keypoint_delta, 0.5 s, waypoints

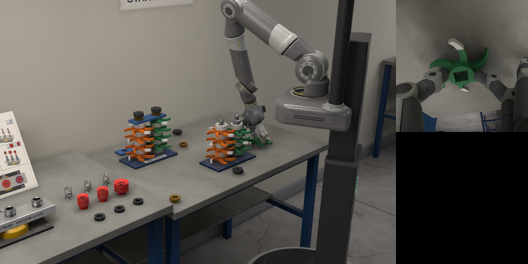R 296 868 2230, 27 95 15, -40 -3 91, 41, tips 0 -34 175, 30 104 173, 0 30 177, -30 105 171. Base. Camera 903, 0 35 94, 100 -1 0

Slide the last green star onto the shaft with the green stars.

R440413503490500496522501473t500510498i500504498m500488498r500489505 B500500500
